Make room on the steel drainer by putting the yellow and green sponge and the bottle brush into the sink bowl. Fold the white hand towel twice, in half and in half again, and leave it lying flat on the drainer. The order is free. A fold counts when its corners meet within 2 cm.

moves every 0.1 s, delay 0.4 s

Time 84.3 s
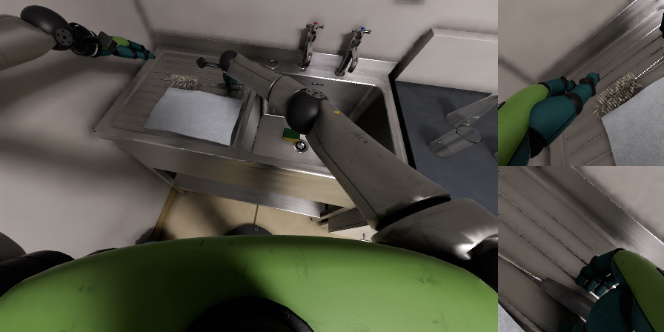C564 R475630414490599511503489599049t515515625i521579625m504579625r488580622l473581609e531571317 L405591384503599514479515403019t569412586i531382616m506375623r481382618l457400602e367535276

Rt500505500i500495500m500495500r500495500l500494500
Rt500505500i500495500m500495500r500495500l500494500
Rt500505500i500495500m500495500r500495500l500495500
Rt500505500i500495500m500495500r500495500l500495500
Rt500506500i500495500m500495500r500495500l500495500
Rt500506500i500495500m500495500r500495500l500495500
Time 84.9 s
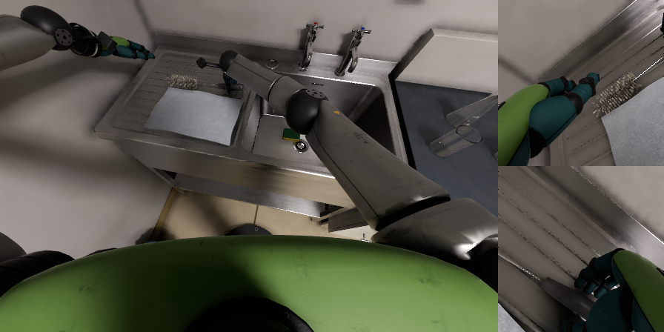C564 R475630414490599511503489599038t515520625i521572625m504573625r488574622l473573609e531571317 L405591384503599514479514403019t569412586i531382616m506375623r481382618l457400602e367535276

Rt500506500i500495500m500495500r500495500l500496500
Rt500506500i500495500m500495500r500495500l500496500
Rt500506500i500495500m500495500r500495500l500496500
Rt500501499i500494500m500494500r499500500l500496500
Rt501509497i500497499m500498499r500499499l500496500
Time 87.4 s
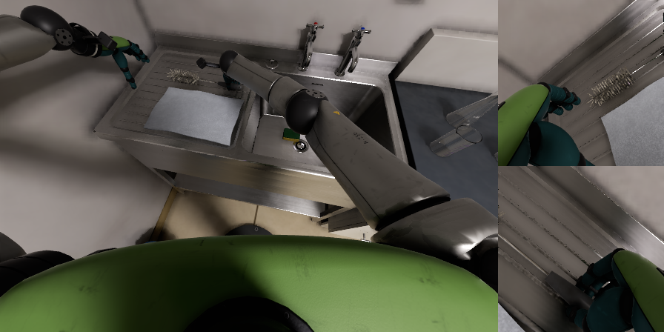C564 R475630414490599511503489599011t517535624i520561625m504560625r488559621l473556609e531571317 L405592384503599514479514403096t519512623i521394624m504394625r487393622l472397603e367535276

R513467486499499500500 L498506491t500488500i500513500m500512500r500511500l500505502
R525471480e554490507 L498507489499500500500t500488500i500510500m500512500r500511500l501508503
R536478475498498501500 L497509487498501500500t500493500m500512500r500511500l501511502
R543483474 L497511486498501500500t500495500m500505500r500505500l500509501
R545485475498498501500 L497512483498501500500t500501500m500501500r500505500l500506500
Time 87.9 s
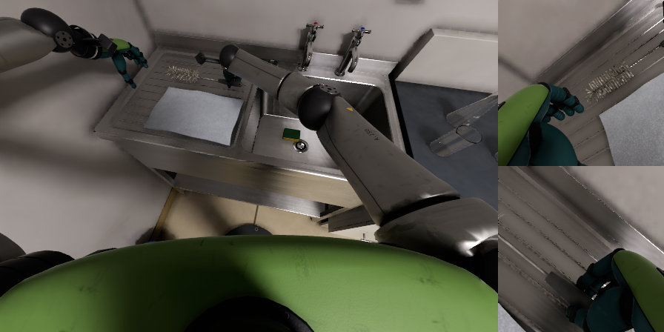C564 R479619410490599511503489599011t516535624i520561625m504560625r487559621l473557609e545568320 L405594381502599513479513403066t515494624i521415625m504409625r487408622l472405607e366536274

R547489476497497500500t498531486r501496498e556496489 L497513482498501501500t500493500i500504500m500501500r500504500l500503500
R549492478497497500500e553495486 L496513481498501501500t500499500i500501500m500502500r500502500
R551495482497498500500e551496482 L496514481497501500500t500495500i500503500r500501500
R551499484497498500500e547498479 L496514481497501500500t500502500i500498500m500502500
R552501486498498501500e545499477 L496514481497500501500m500501500
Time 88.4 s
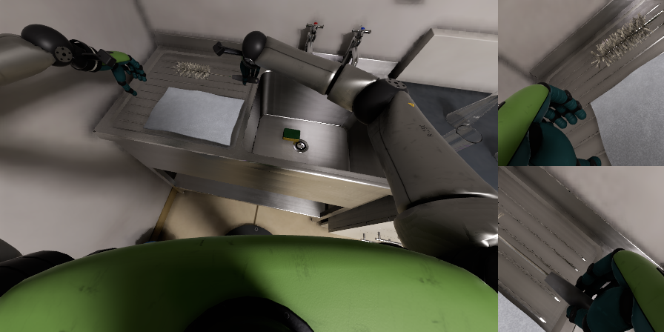C564 R501610396489599508500491600011t516535624i520561625m504560625r488559621l473557609e578566318 L403600373502600509477510403050t515486624i521422625m504419625r487420622l473418609e363539268

R553502487498498501500e542498474 L496513481498500501500
R552503488498498500500e539497473 L497513481498501500500
R551503488498498500500t498531486m501492497r500497499l502499499e536497472 L497513483498501500500
R552502487498498500500e534496470 L497513487498501500500
R553502487e532495469 L498514491
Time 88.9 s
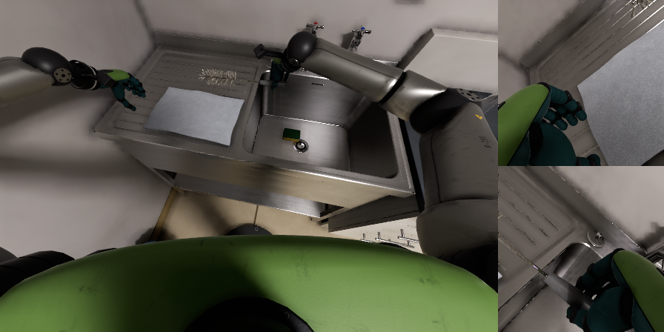C564 R527609388489599505497494600011t516534624i520561625m504560625r488559621l473557609e604565306 L401607363501600505477505403048t515484624i521422625m504421625r487421622l473419609e359542261

R551503488498498500500e529494469 L499514496499500500500
R551505488e525495469 L500513499
R548514489498498501500e521498472 L501510501
R541526491498498501500 L500507501
R528538496498498500500 L499506501
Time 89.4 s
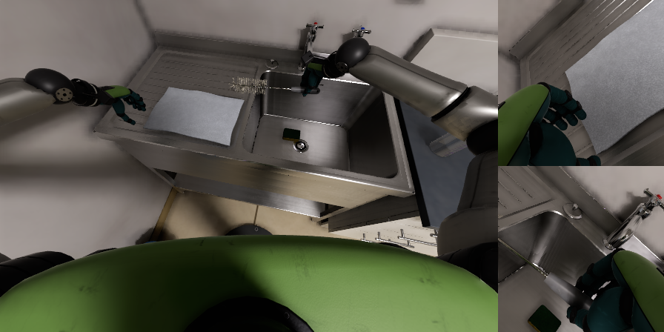C564 R556610381489599502493497600011t516534624i520561625m505560625r488559621l473557609e622562289 L399614356501600502475503403048t515485624i521421625m504421625r487421622l473419609e358544257

R515548500 L500505500
R506553502499499500500
R502553502499498500500
R501553502499498500500e489518509
R500553503e487518509
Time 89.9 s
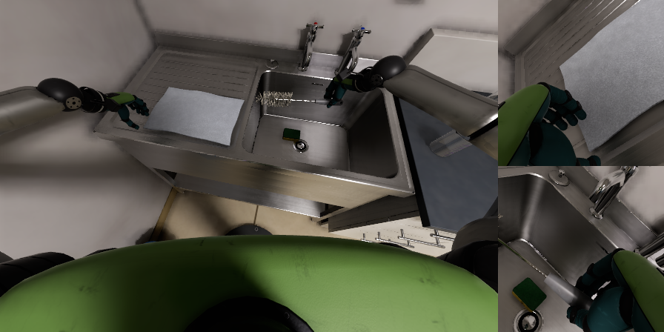C564 R577624377488599498489501599011t516534624i520561625m505560625r488559621l473557609e628566280 L399619356501600502475502403048t515485624i521421625m504421625r487421622l473419609e359544258

R500552503500500500500e486521509
R501553501e484523508
R501554500500499500500
R500553500t497530486r500496499l500499500
R500552500
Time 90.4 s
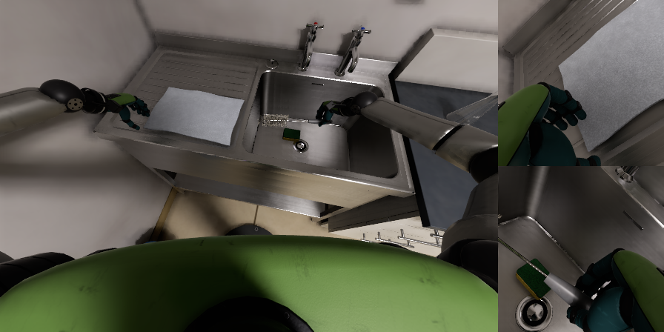C564 R578654378488599495487503599011t516534624i520561625m505560625r488559621l473557609e622577284 L399619356501600502475502403048t515485624i521421625m504421625r487421622l473419609e359545258

R500550500
R500542500
R501533500r501495498l502498499
R501523501
R500516500
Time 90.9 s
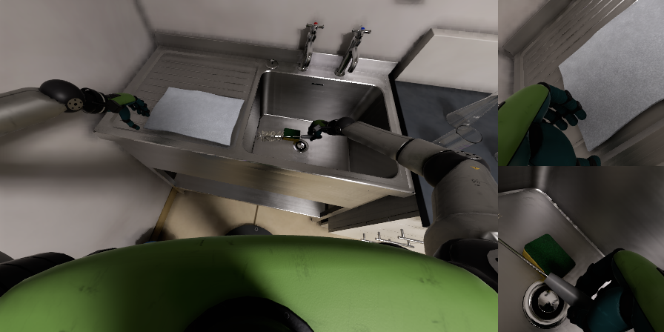C564 R578686378488599495485503599011t515534624i520561625m505560625r487559621l472557609e610591289 L399619356501600502475502403048t515485624i521421625m504421625r487421622l473419609e359545258

R500507500
hold
hold
hold
R500500500t498516495i500490497m500496499r500498499l501500500
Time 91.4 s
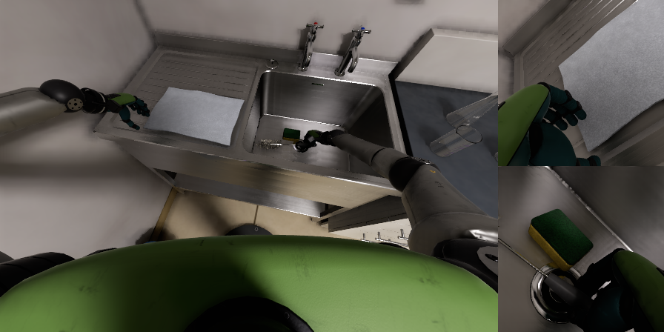C564 R578698378488599495486503599011t515534624i520561625m505560625r488559621l473556608e602599290 L399619356501600502475502403048t515485624i521421625m504421625r487421622l473419609e359545258

Rt500499500i500499500m500499500r500499500l500500501
Ri500501500m500501500r500501500l500501500
Rt500499500i500502500m500502500r500502500l500502500
Ri500502500m500503500r500503500
Rt500499500i500503500m500503500r500503500l500503500
Rt499492500i500508500m500508500r500509500l500511500
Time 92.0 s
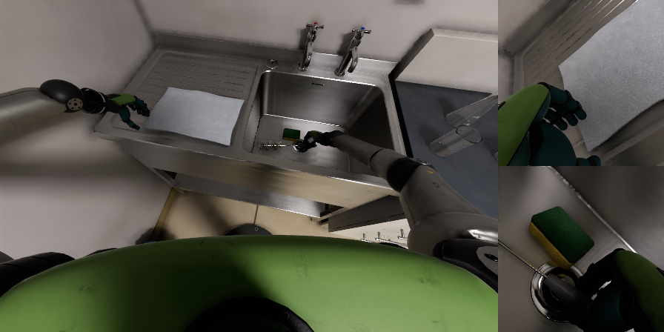C564 R578698378488599495486503599014t516532625i520561626m505560626r487559621l473557609e601599290 L399619356501600502475502403048t515485624i521421625m504421625r487421622l473419609e359545258

Rt499487500i500513500m500513500r500514500l499513501
Rt500486500i501513500m500513500r500515500l500516500
Ri501507500l500512500
Rl501509500
Rl500504500
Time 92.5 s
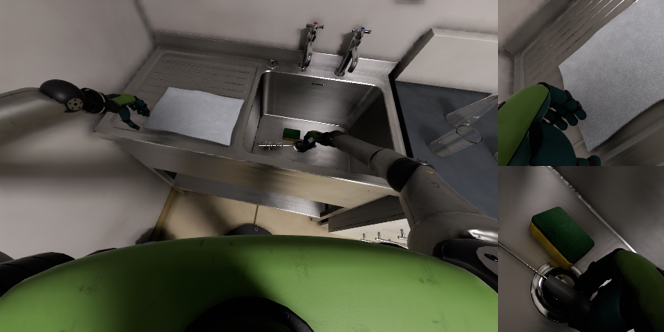C564 R578698378488599495486503599031t515524625i520571626m505570626r487569621l472568609e602599290 L399619356501600502475502403048t515485624i521421625m504421625r487421622l473419609e359545258

hold
hold
hold
hold
R500491501
R499481500e515483502
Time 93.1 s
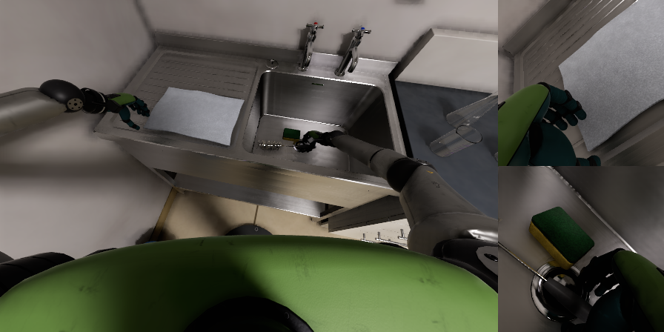C564 R578698378488599495486503599048t515515625i521578626m505578626r487579621l472581609e602599290 L399619356501600502475502403048t515485624i521421625m504421625r487421622l473419609e359545258

R500469500
R500459500
R500452500
R499448499
R498446499499501500500
R497446499500502500500
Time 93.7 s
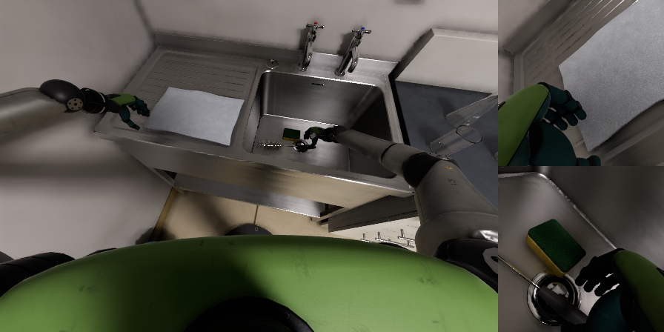C564 R578685378488599496486503599048t515515625i521578626m505578626r487579621l472581609e611590289 L399619356501600502475502403048t515485624i521421625m504421625r487421622l473419609e359545258

R495446498500503500500e516475493
R494448497500504499500e513476495
R493448497500505498500e511479495
R492447497500505498500e509481496
R492447496500505499500e507482498
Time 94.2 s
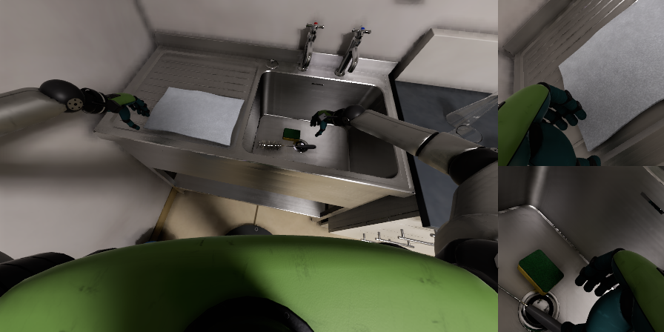C564 R577653378489599497490502599048t515515625i521578626m505578626r487579621l472581609e622576284 L399619356501600502475502403048t515485624i521421625m504421625r487421622l473419609e359545258

R490448496500506499500e505483500 L500500501
R485451493500506498500e502485503
R478454491500506498500e498487506
R468466486500505498500e494492511
R458479482500504498500e489498516
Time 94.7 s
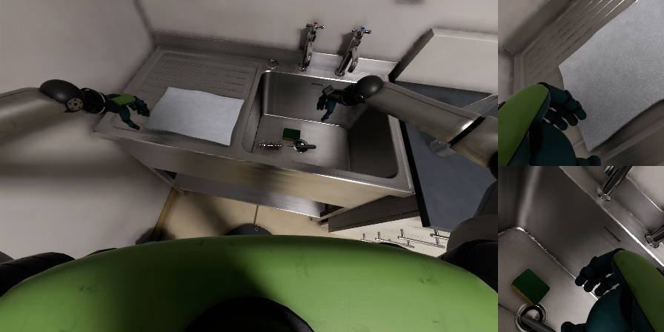C564 R572624375492600499501501600048t515515625i521578626m505578626r487579621l472581609e627565282 L399619356501600502475502403048t515485624i521421625m504421625r487421622l473419609e359544259

R452490480500504499500e484502521
R450497480500503499500
R449501479500503499500
R450501479500503499500
R451501479499503499500e470506527
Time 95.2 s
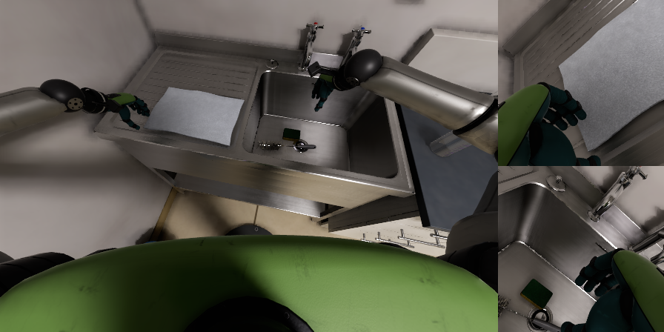C564 R554610367495600500510500600048t515515625i521578626m505578626r487579621l472581609e623562289 L399619356501600502475502403048t515485624i521421625m504421625r487421622l473419609e359544259

R451501479499503499500e465505528
R451500479500503499500e462506527
R450500479500503499500e457507526
R450500479500502499500e453507525
R450500479500502499500e450506522
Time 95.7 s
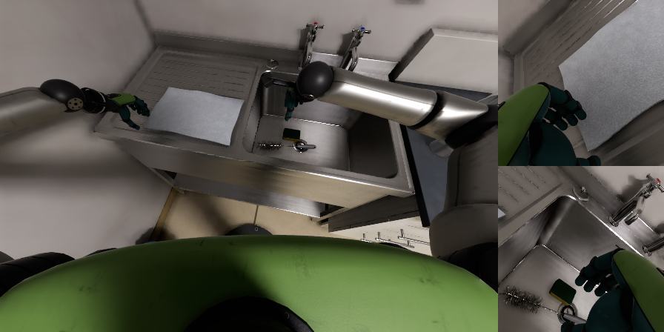C564 R527610355497600501516500599048t515515625i521578626m505578626r487579621l472581609e607566303 L399619356501600502475502403048t515485624i521421625m504421625r487421622l473419609e359544259

R451500479500503499500e448506519
R451500479500503499500e446498517
R452503481500503499500e448483516
R455507484500502499500e450474514
R463513491500501500500e460481508
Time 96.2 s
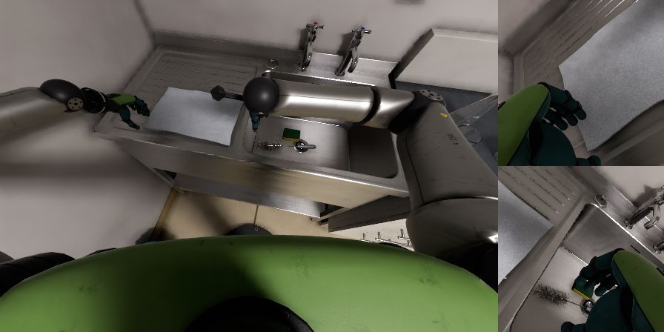C564 R500610343499600501521499598048t515515625i521578626m505578626r487579621l472581609e581570316 L399619356501600502475502403048t515485624i521421625m504421625r487421622l473419609e359544259

R472519498500501500500e470497502
R482518501
R489512501
R494506500
R498502500
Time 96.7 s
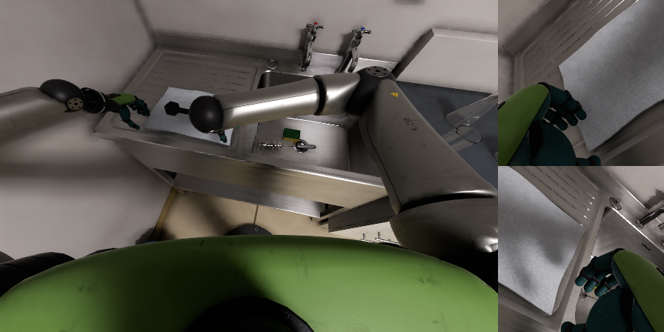C564 R478616337501600502525498597048t515515625i521578626m505578626r487579621l472581609e557562322 L399619356501600502475502403048t515485624i521421625m504421625r487421622l473419609e359544259

hold
hold
R501504504 L500505503
R502510507 L500511507
R504516511500499500500 L500516510
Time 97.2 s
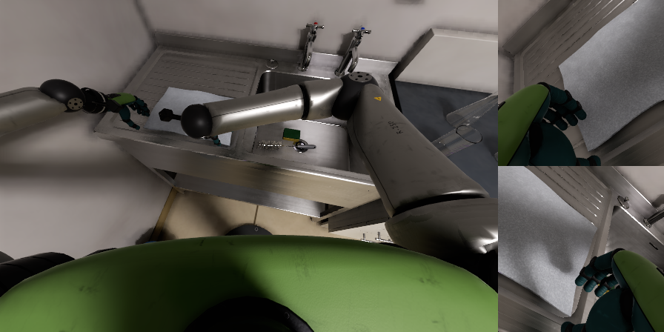C564 R474619337501600502525498597048t515515625i521578626m505578626r487579621l472581609e554564322 L399619356501600502475502403048t515485624i521421625m504421625r487421622l473419609e359544259

R504520512 L500520511500499501500
R503519509 L500520508
R502517504e501505499 L500517504500500500500
R501513501 L499512501
R500509500 L500508500
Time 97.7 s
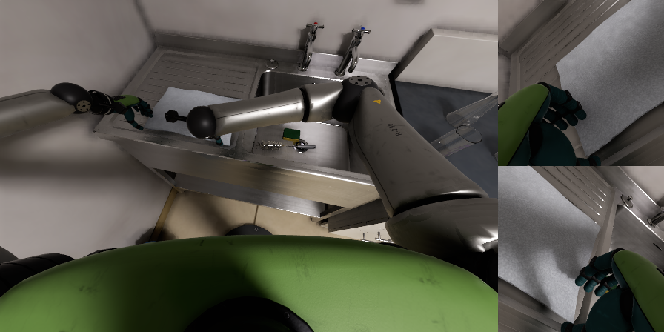C564 R476625341501600502524498597048t515515625i521578626m505578626r487579621l472581609e555567321 L399626360500600502476502403048t515485624i521421625m504421625r487421622l473419609e360545264

Rm499501500 L500507499
Ri500501500 Li501499500
Lm500498501
Rm500502501 Li501498501
Rt500503500i500498500m500498501r500498500l500497500 Lt500497500i500501501m500501501r500503500l500503500
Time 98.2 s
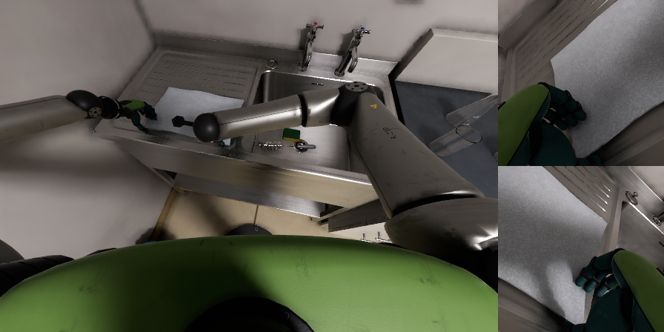C564 R476630343500600503524497597047t515515625i521577625m504577625r487579621l472581609e555569321 L400630362500600503476503403047t515485624i520423625m504423625r487421622l473419609e361547267

Rt500506500i500495500m500496501r500495500l500495500 L499506498t500495500i500504501m500504501r500505500l500505500
Rm500495500l500495500 L499505498t500495500i500505500r500506500l500505500
R501505499499500500500t500505500i500495500m500495500r500495500l500495500 Lt500496500i500506500m500505500r500506500l500505500
Rt500505500i500495500m500495500r500496500l500495500 Lt500496500i500506500m500505500r500506500l500505500
Rm500496500r500496500l500495500 L499506498499500500500t500496500i500506500m500505500r500506500l500505500
Rt500506499i500495500m500496500r500496500l500495500 Lt500496500i500506500m500504500r500506500l500505500
Rt500506499i500495500m500496500r500496500l500495500 Lt500496500i500506500m500504501r500506500l500505500
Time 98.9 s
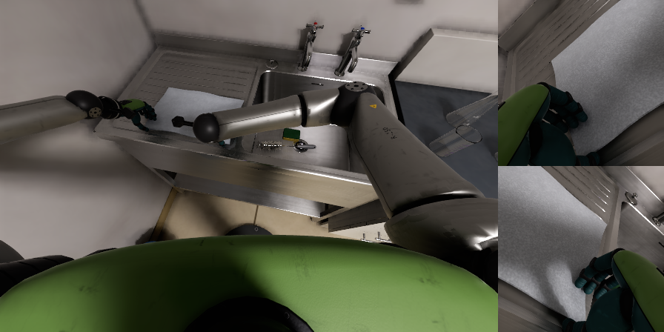C564 R476630343500600503524497597039t515520625i521574625m504573625r487574621l472575609e555569321 L400630362501600503476503403038t515480624i521426626m504427625r487427622l473425609e361547267

R500505499500500499500t500505500m500496501r500496500l500495500 Lt500495500i500506500m500504501r500506500l500505500
Rt500504500i500495500m500496500r500496500l501495500 Lt500495500i500506500m500504501r500506500l500505500
Rt500503500m500496500r500496500l501494500 Lt500495500i500507500m500505500r500506500l500505500
Rt500505500i501495500m500496500r500496500l500495500 Lt499495500i500507500m500505500r500506499l500505500
Ri501495500m500496500r500496500l500495500 Lt499495500i500507499m500505500r500506499l500505500
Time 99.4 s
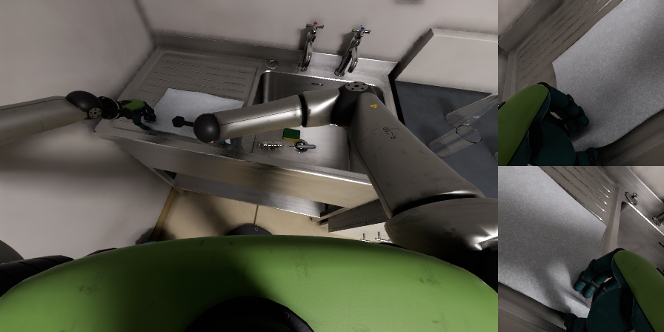C564 R476630343501600504524496597026t515526624i521568625m504567625r487567621l472567609e555569321 L400630362501600504476504403025t515474625i521434626m504434625r487437622l472433609e361547267

Rt500504500m500496501r500496500l500495500 L498506497499500501500t500495500i500508499m500505500r500506500l500505500
Rt500505500i500496500m500496501r500496500l500495500 Lt500495500m500504501r500505500l500505500
Rt500505500i500496500m500496500r500496500l500495500 Lt500495500i500505500m500504501r500505500l500505500
Rt499505500i500496500m500495500r500496500l500495500 L499505498t500494500i500505500m500504501r500505500l500505500
R500504499t499505500i500496501r500496500l500494500 Lt500493499i500506499m500505500l500506500
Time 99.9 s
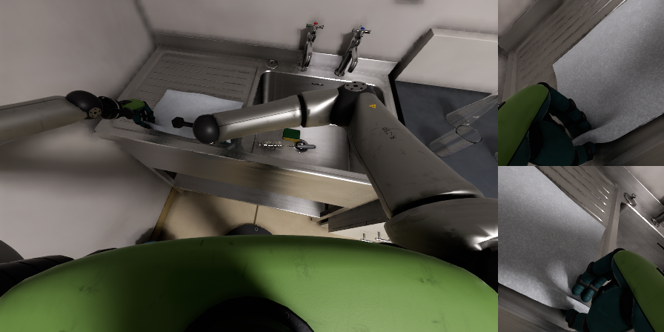C564 R476630343501600504524496597014t516532625i521561625m504560625r487560621l472558609e555569321 L400630362501600504475504403007t515466625i521444625m504443625r487447622l472442609e361547266

R500503499t499506500i500496501m500496501r500496500 L499504498t500491499i500503499m500506499l501505500
Rt500507499i500495500m500496500r500496500 Lt500494498i500503499m500502499
Rt500509499i500493499m500495500r500495500 L499504498t501481494i499510497m500504498
R500504498t500505498i500497499m500494499r500495500 Lt503469486i499517493m500508495l500501500
Rt501518494i499491497m500495498r500495500 Lt505460480i498522490m501511495
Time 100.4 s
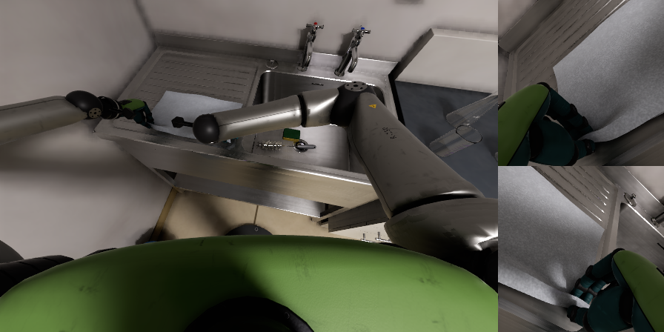C564 R476630343501600504524496597005t515536625i521556626m504555626r487555621l472550610e555569321 L400630362500600504476504403002t515465626i521447626m504447626r487452622l472449609e361547266

R500504499t503532486i499484493m500492495
R500504499500500500500t505542479i498478490m501490494 Lm501510495
hold
hold
Rt504539480 L499504499500500500500m500510495
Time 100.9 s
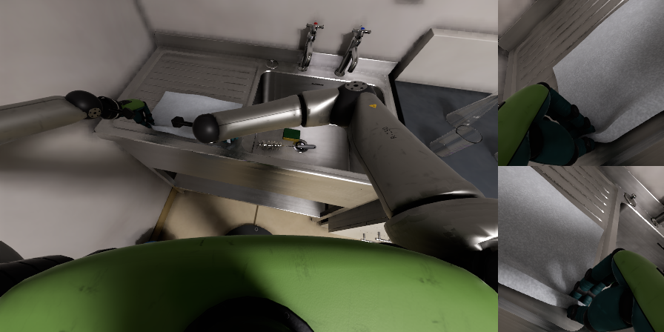C564 R476630343501600504524496597001t515537626i522554626m504553626r487548622l472549609e555569321 L400630362501600504476504403000t516462625i523448626m505448625r487453622l472451609e361547266

hold
R501500500 L499500499
R502493500 L500493499
R503481500 L501481499
R504467499e506481504 L503467499500499500500t504461480
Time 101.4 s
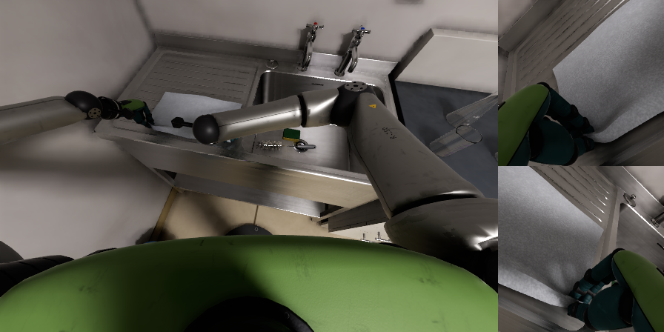C564 R476630343501600504524496597000t516538625i522554626m505554626r487547621l472549609e555569321 L400630362501600504476504403000t515462625i522448626m505448625r487453622l472451609e361547266

R506458499499499500500e508476504 L506458498
R510453499499498500500e513474504 L510454496499499500500
R513450498e516473502 L513451495499499500500i496522490
R515450498499498500500e517467501 L515451493499498500500
R517451499499498500500e519453499 L515452493
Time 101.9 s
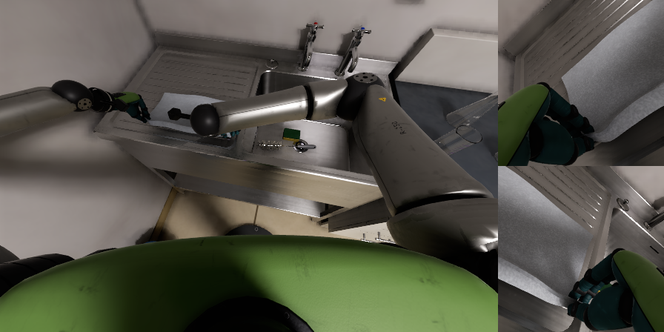C564 R478617342501600504523496597000t516538625i522554626m506554626r487547621l472549609e558562322 L401617361501600504477504403000t515461625i522448626m505448625r487453622l472451609e360544262

R517451498499498500500e519447496 L515452494499499500500
R517454498e519458494 L516455494499498500500
R517462498499498500500e519467492 L516462493499498501500
R516471498e519470491 L515472494
R512481498500499500500e514480493 L511482496499499500500
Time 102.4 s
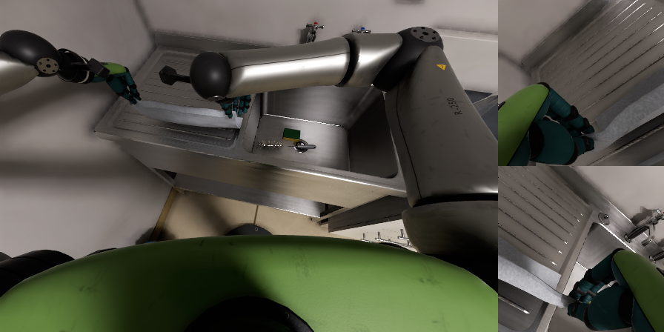C564 R487590341500600503520497598000t516539625i522554626m506554626r487547621l472549609e568540322 L409590357501600503480503402000t515462625i523448626m505448625r487453622l472451609e359539258

R507490500500499500500 L506490497
R503496500 L503496499
R501499500 L501499500500500500500m500511495
hold
Li496522490
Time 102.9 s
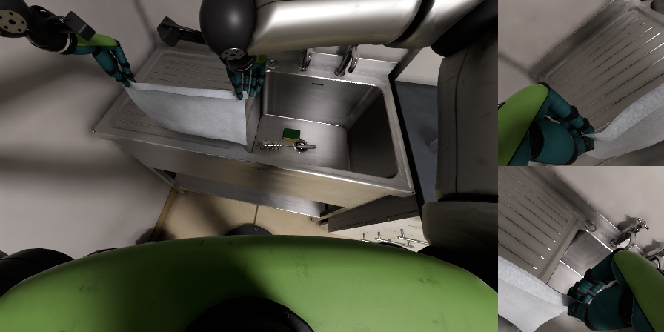C564 R494576340500600502518498598000t516539625i522554626m506554626r487547621l472549609e576528318 L416576354500600502482502402000t515462625i523448626m505448625r487453622l472451609e360534260

Lt505460480
hold
Li497522489
hold
Li497523489
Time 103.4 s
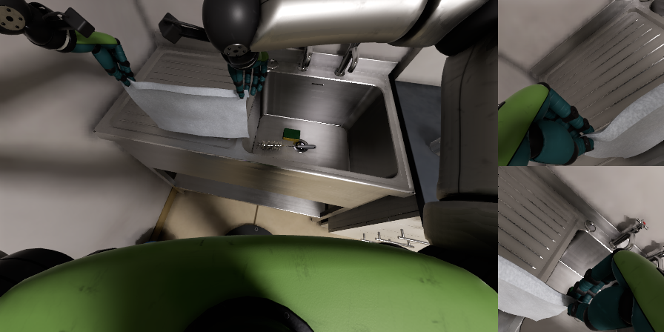C564 R494576340500600502517498598000t516539625i522554626m506554626r487547621l472549609e576528318 L416576354500600502482502402000t515462625i522448626m502449626r487453622l472451609e360534260

R501504505 L500504505
R502509511501500499500 L502509511501500500500
R504515519502500499500 L503516519502500500500
R505520524503500500500 L504520525503500499500
R506525527503500500500 L505525528503500499500
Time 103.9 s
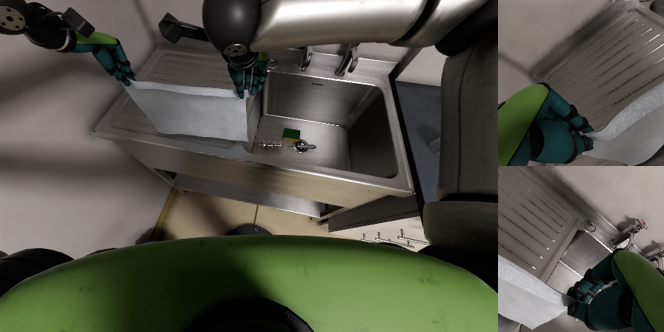C564 R494577342500600502517498598000t516539625i522554626m506554626r487547621l472549609e576528318 L416577356500600502482502402000t514461625i521447626m502449626r487453622l472451609e360534261

R506528529503500499500e503513502 L505527528504500500500
R506529529503500499500e502514502 L504529528504500500500
R506529528504500500500e501516502 L504529527504500499500
R506530528504500500500e501517502 L504529528504499499500
R506530528503500500500e499517502 L504529528503499500500
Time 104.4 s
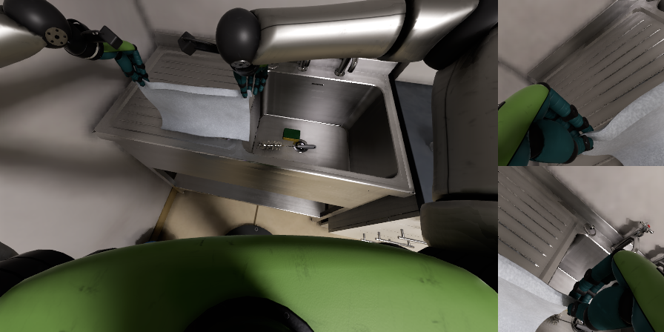C564 R496588354502600507517493598000t516539625i522554626m506554626r487547621l472549609e578535319 L419588368501600507482507402000t514461625i521447626m502448626r487453622l472451609e364535271

R506530529503500499500e498517502 L504530528503500500500
R506529528504500499500e496516502 L504529528504500499500
R505526526504500500500 L503526526504500499500
R505522524504500500500 L503522524504500500500
R504517519504500499500 L503516519504500500500
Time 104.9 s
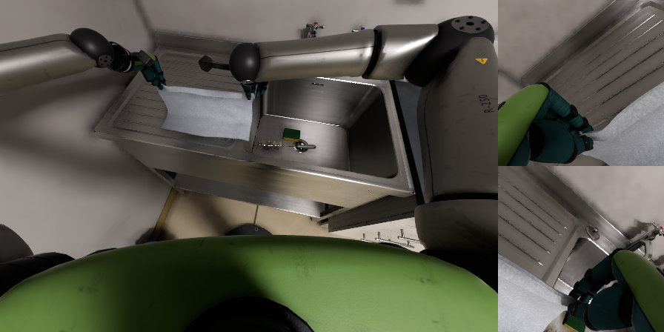C564 R500606372503599513517487598000t516539625i522554626m506554626r487547621l472549609e577544320 L422606385502599513482513402000t514461625i521447627m502448626r487453622l472451609e371540284

R503510513 L501510513503499500500
R502505506502500500500 L500505506
L500501502501500500500
hold
R500500500
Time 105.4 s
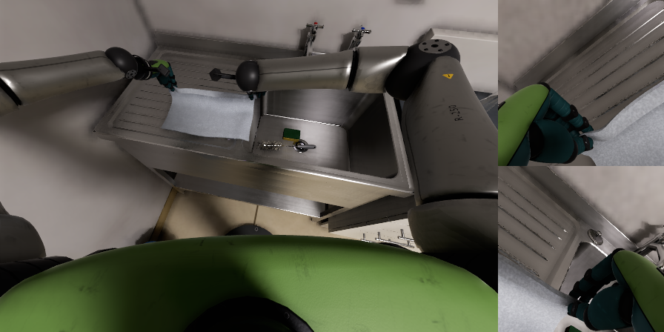C564 R501615382504598518517482597000t516539625i522554626m506554626r487547621l472549609e575550321 L423615395503598518483518403000t514461625i522447627m502448626r487453622l472451609e378546292

R500500500
R499498494 L497498494
R497495485499501500500 L495495486
R494493475498501500500e500493500 L493493476498501500500e486492482
R491494467497501501500e500493500 L492494467496501500500e483491477
R490501463495501501500e498499500 L491501464495501501500e483495476
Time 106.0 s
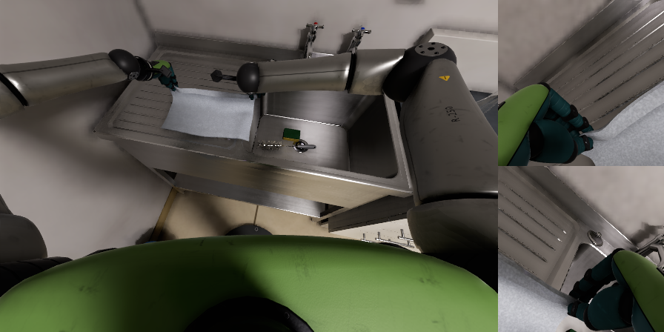C564 R501615381503598519517481597000t516539625i522554626m506554626r487547621l472549609e575551320 L423615395503598519483519403000t514461625i522447627m502448626r487453622l472451609e377546291

R491510464493500501500e497505501 L490510465493501502500e487498480
R492515470493500501500e497508501 L492515470493500501500
R494516475495500501500e496509501 L494515475495500501500
R495513481497500500500 L495513481
R497510487 L497510487
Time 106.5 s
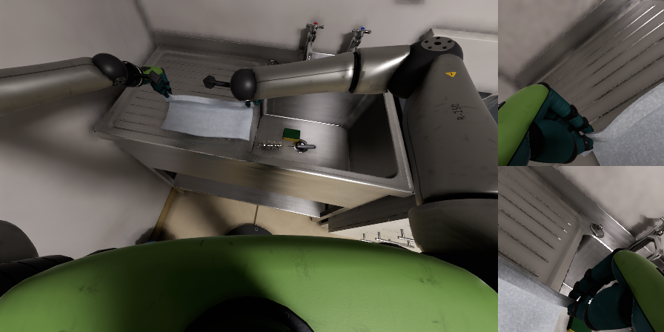C564 R497615364502599512518488598000t516539625i522554626m506554626r487547621l472549609e575550321 L419615379502599512481512403000t514461625i522447627m502448626r487453622l472451609e369544281

R499506493 L499506493499500500500
hold
L500501499
hold
hold
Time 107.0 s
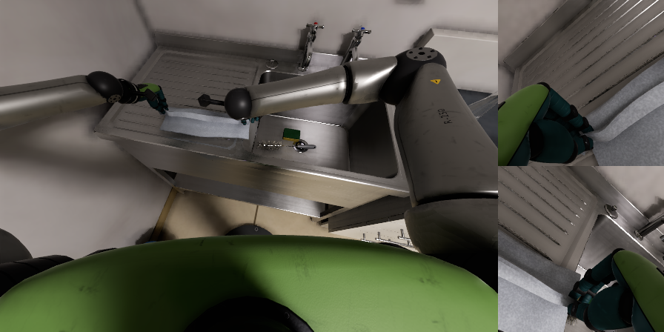C564 R495621355501600507519493598000t516539625i522554626m506554626r487547621l472549609e573554321 L417621369501600508481508402000t514461625i522447626m502448626r487453622l472451609e366545275

R497502501500497500500 L495501494500497500500
R494503502500495500500 L491502489500495500500
R495503500500496500500 L493503491500496500500
R498502498 L498503495
hold
hold
